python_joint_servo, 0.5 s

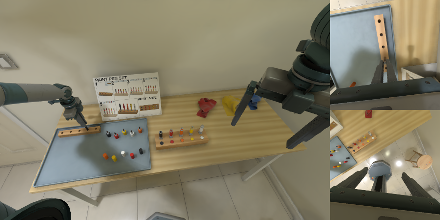R joints 100 47 -74 137 -67 101 -66, 394 -198 488, -1 0 -100, -34 -94 0, 128. L joints 81 64 -120 73 98 -52 -62, 558 605 97, 0 0 -100, 94 34 0, 11. Torso joints 893. Base. Camera 134 17 816, 65 12 -75, 19 -98 0
right.servo_j([1.751, 0.813, -1.284, 2.392, -1.173, 1.758, -1.156])
right.gripper.move(0.128)
left.servo_j([1.421, 1.108, -2.100, 1.281, 1.712, -0.915, -1.085])
left.gripper.move(0.011)
torso.move(0.893)
base.move(0.000, 0.000, 0.000)

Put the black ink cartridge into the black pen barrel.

right.servo_j([1.752, 0.814, -1.283, 2.390, -1.171, 1.759, -1.159])
left.servo_j([1.587, 1.120, -2.148, 1.539, 1.600, -1.007, -0.822])
left.gripper.move(0.000)
torso.move(0.892)
